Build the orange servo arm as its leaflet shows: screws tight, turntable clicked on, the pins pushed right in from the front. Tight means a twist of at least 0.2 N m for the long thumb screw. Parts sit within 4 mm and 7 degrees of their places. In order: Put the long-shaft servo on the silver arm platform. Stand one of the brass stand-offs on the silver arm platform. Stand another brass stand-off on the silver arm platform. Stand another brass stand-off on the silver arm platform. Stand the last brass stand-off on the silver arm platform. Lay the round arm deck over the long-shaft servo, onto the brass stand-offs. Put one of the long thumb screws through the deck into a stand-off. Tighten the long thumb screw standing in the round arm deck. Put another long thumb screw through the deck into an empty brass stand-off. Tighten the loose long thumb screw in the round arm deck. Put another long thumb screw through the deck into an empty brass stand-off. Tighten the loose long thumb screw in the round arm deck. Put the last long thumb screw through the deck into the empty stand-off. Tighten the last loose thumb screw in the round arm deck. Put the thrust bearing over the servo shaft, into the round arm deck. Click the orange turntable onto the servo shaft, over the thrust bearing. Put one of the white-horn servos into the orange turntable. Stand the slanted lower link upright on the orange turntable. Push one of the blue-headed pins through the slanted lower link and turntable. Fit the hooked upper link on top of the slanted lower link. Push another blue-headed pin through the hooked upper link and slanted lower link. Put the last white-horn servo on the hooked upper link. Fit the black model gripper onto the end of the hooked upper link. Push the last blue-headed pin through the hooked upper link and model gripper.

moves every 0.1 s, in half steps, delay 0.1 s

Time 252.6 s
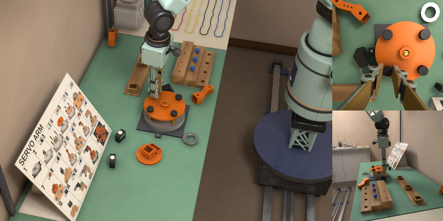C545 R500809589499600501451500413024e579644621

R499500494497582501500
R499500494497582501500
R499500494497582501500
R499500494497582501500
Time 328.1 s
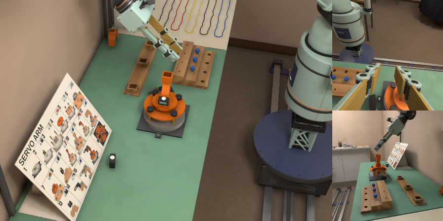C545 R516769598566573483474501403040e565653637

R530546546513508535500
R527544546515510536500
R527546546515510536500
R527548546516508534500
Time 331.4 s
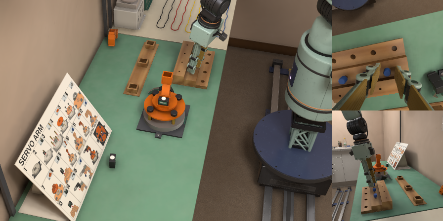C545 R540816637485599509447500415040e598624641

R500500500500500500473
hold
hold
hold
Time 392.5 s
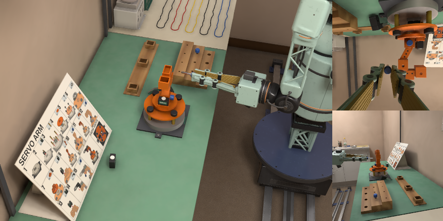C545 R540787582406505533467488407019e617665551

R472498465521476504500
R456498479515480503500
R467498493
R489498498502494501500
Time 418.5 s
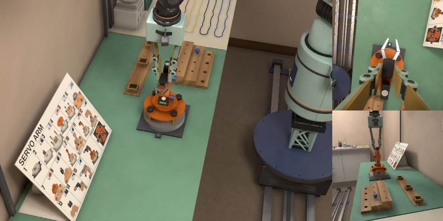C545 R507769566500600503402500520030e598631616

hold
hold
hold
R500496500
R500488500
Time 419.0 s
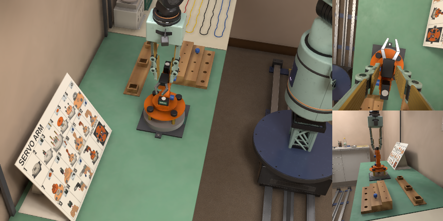C545 R507769566501600503402500520041e598631616

R499474502500498500500
R501456503
R505448515500494500503
R512450534500486500503
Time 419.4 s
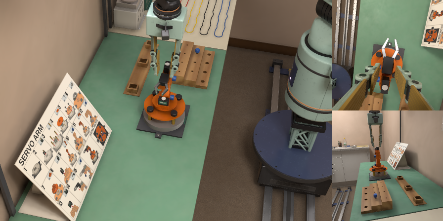C545 R507760567500600502402500518041e601628618

R520462558498478499503
R528476575499470497496
R529490588501466498500
R530498593501464498500
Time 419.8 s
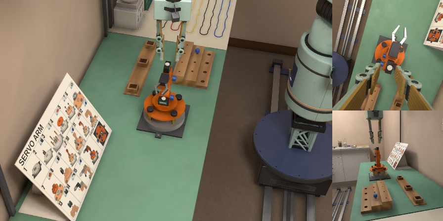C545 R513755582500600501400500496040e609621628

R533500597501464498500
R534500595501464498500
R536500595503464499500
R537500598504464498500
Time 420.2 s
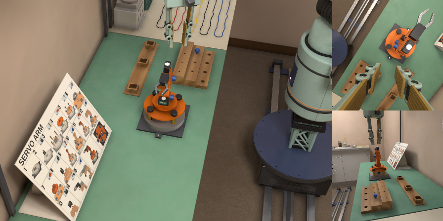C545 R520755603499600500405499469040e618614640

R538500600504464498500
R535500601502464497500
R537500598502464497500
R534500598503462499500
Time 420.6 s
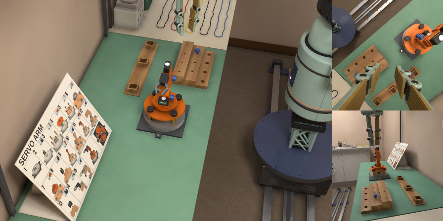C545 R528755625499600499417499444040e626609650

R535506594503464499500
R530518586504468498500
R523540575504472498500
R520562561504476498500
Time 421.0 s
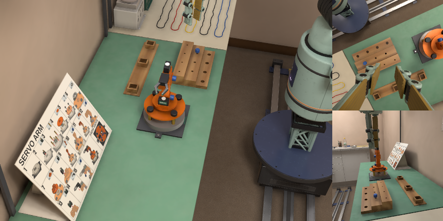C545 R535760643499600498434498425040e631606658

R517580551506480499500
R511594545506482499500
R515598543503484499500
R518600545502484501500
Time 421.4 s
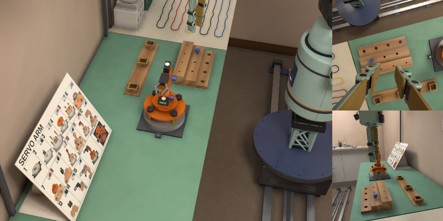C545 R539779654500600499446499416040e621610661

R522598543502484501500
R518596542502484501500
R514592540502484501500
R514582538503486502500
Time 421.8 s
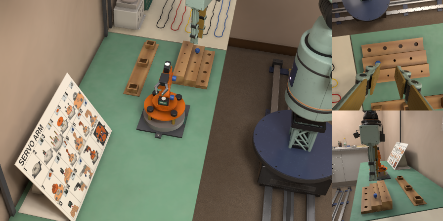C545 R543800663501600499457499410040e607617665

R512562529503488502500
R509538520502492501500
R505518510
hold
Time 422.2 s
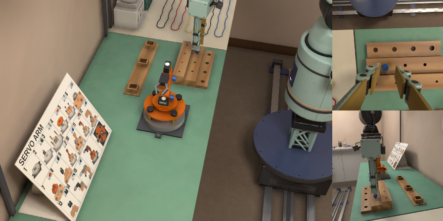C545 R545810668500600499463499407040e600621667

R500502500
hold
hold
R501508506
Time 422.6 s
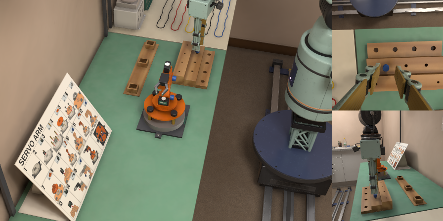C545 R545810668500600499463500407040e600621667

R501518510
R499526509
R500528504
R499522502502500501500
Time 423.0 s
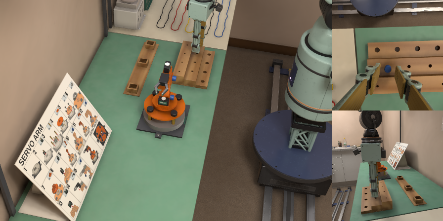C545 R545815670500600499463500407040e595624668

R499514502
hold
hold
hold
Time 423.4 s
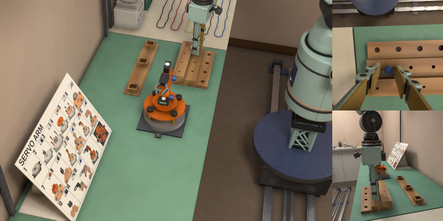C545 R545817670500600500463500407040e594625668

R500500500500500500472
hold
hold
hold
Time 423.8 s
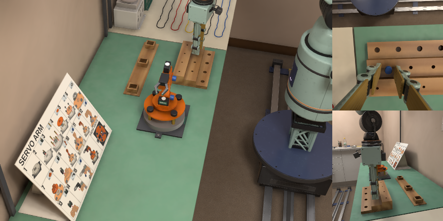C545 R545817670500600500463500407023e594625668

hold
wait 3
R498492499
R497480501
R499464502
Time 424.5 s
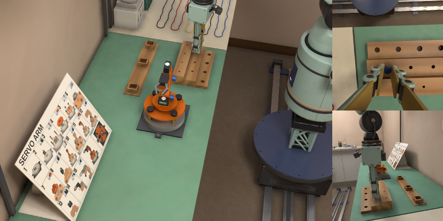C545 R544815670500600500463500407019e596624668

R499450502
R501436498501500498500
R501430491502500497500
R500444471509498494500
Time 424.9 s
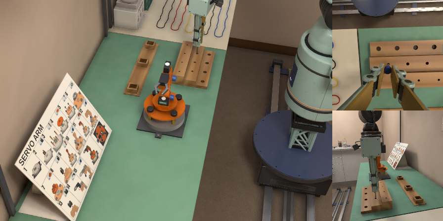C545 R544803670500600500463500407019e607617667

R499460450515498491500
R499476435523498491500
R498482432526496493500
R499490431528496494500
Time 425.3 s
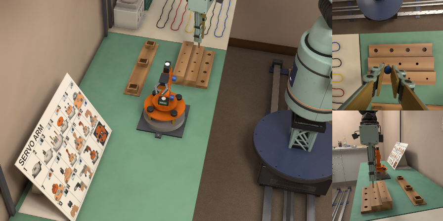C545 R544795659505599513465514408019e609616654

R501492432528496497500
R499492431529496502500
R499490431529496507500
R500490433531494511500
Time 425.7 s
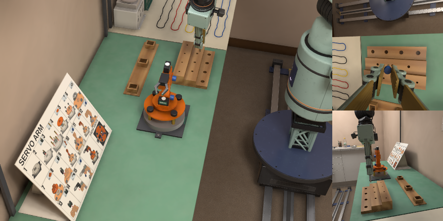C545 R544792644504594535467534412019e608620636

R501490436531494515500
R501492436531492518500
R500494438529492521500
R496492436528492523500
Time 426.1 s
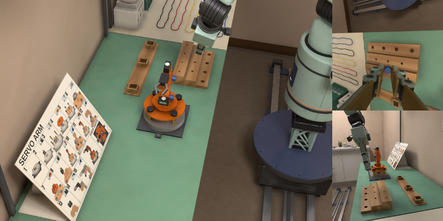C545 R544790630492583555466550420019e609624616

R498492437524490525500
R498492437523488527500
R499494442522488529500
R499496447519488529500
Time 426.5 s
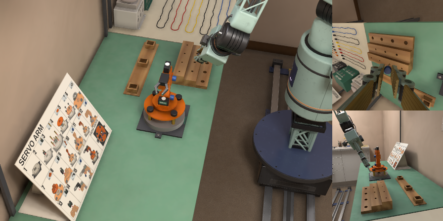C545 R543788616473568568461556427019e612631598

R498496448517486530500
R498494448515484531500
R499494447513484532500
R497494446510484533500
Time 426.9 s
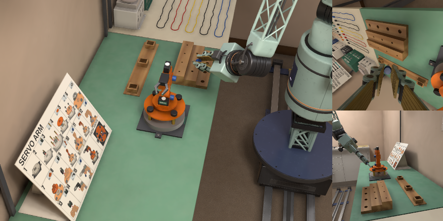C545 R543787605452552571455555430019e617638582

R499496447507482533500
R499498447505480532500
R500496445504480531500
R498494444499480531500
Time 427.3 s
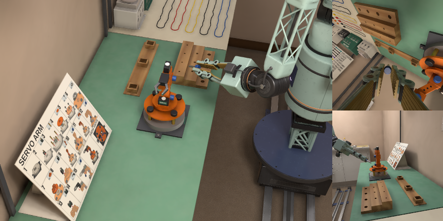C545 R542786593433535565452548426019e621646568

R497492446497478531500
R496490447495476530500
R498492448493476529500
R499492450490476527500
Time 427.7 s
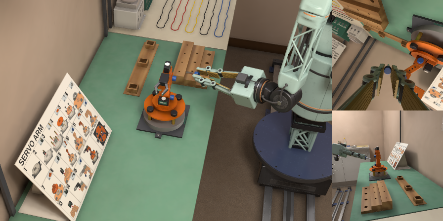C545 R541784581417520552456534417019e625653558

R498494451488476526500
R497494453487476525500
R495496452483476522500
R496494455483476520500
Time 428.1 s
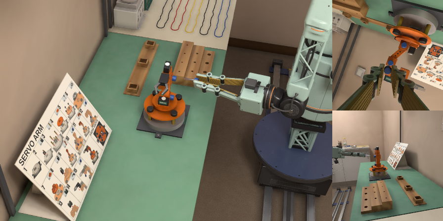C545 R541783570407508536466518408019e626659552

R488494464485478516500
R476494475487482513500
R465496487490488508500
R460498496
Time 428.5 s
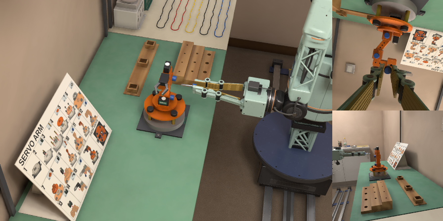C545 R537781562402501522478504403019e622663551

R465498503499496502500
R477500506
R490500505
hold
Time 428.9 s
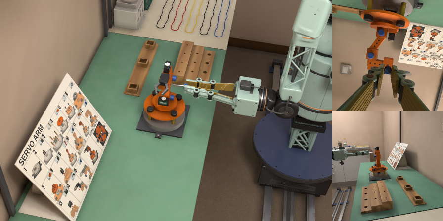C545 R531781563402500520480502402019e618663553

hold
hold
R497498501502502501500
R493494500501504503500
R488494500500504504500
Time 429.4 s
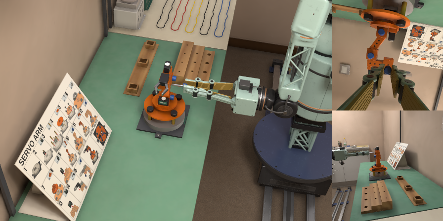C545 R530781563402499520480503402019e617663553

R486494500
R486496500
R486498503502498501500
R489500502
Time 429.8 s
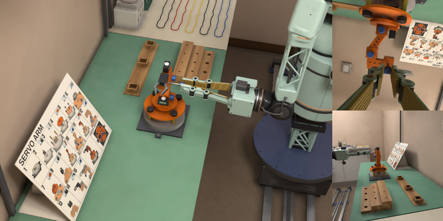C545 R527780563402498522478502402019e615664554

R491500503
hold
hold
hold
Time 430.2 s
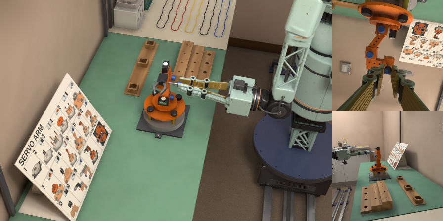C545 R526780564402498521479503402019e614664554

hold
hold
R494500501
R489502502
R482502503
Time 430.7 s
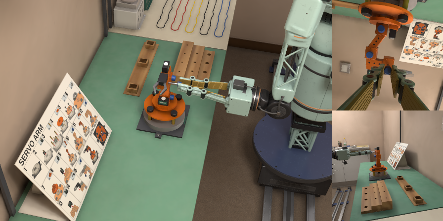C545 R524780564402498521479503402019e613664555

R479502503500502500500
R478502505
R481502504
R483502504
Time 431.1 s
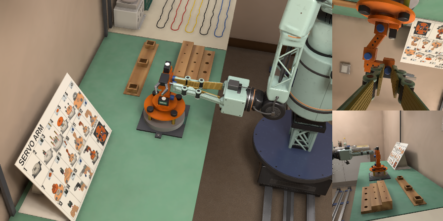C545 R520780565403497523477503403019e610665556

R486502503
R487500501
R489500502
R492500502
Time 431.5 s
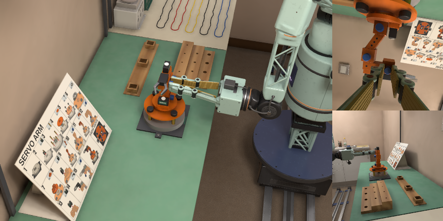C545 R517780565403497522477503403019e608665558

R494502501
R499502502500498500500
R503502502501496503500
R506502502
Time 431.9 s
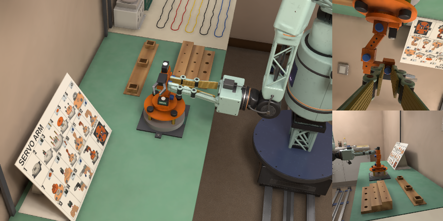C545 R517780565402497521479503402019e607666558

R504502500
R503500499500500500500
hold
R500500500
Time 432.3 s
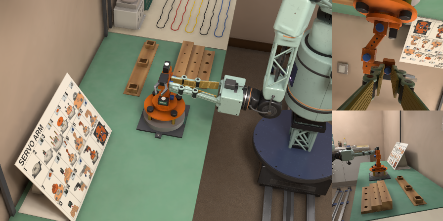C545 R518781565402496520480503402019e607666557

hold
R500500500500500500514
R500500500500500500510
hold
hold
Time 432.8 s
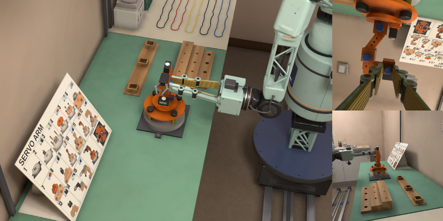C545 R518781565402496520480503402029e607666557

hold
R506502499
R513502499
R529500492
R545498489500500500540
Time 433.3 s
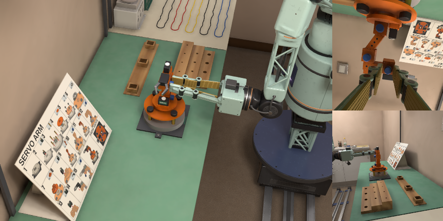C545 R520781565402496520480503402029e609666556

R564490486500500500540
R570482488500502500540
R575478487500502500540
R576480485500502500540
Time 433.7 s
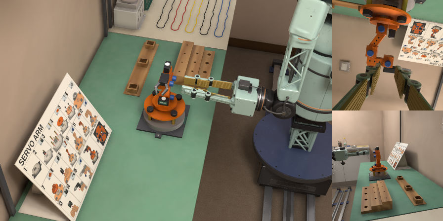C545 R534778562402496519481503402053e622663551

R571478486499504502540
R559480486499504502540
R541484491502502501540
R525490497502502501540
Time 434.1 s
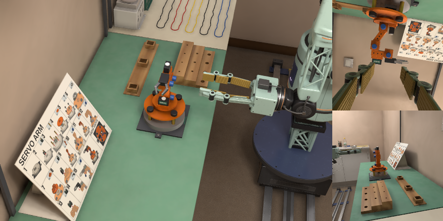C545 R548774559402496519481502402083e634659548

R510496499499502502530
hold
R498502499500502500500
R500500500
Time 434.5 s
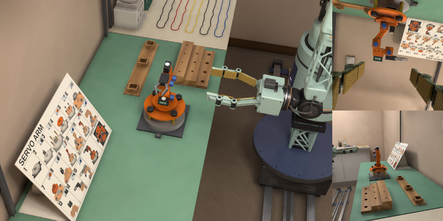C545 R550773559402496520480502402120e635659548

hold
hold
hold
hold
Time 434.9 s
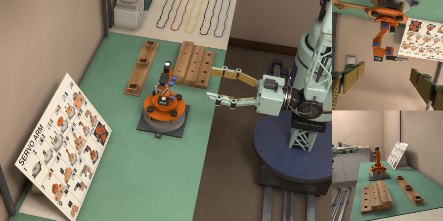C545 R550773559402496520480503402120e635659548

hold
hold
hold
hold
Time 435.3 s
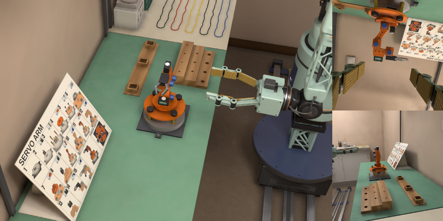C545 R550773559402496520480503402120e635659548

hold
hold
hold
hold
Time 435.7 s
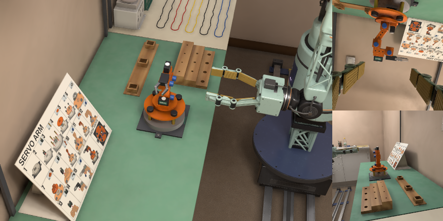C545 R550773559402496520480503402120e635659548

done
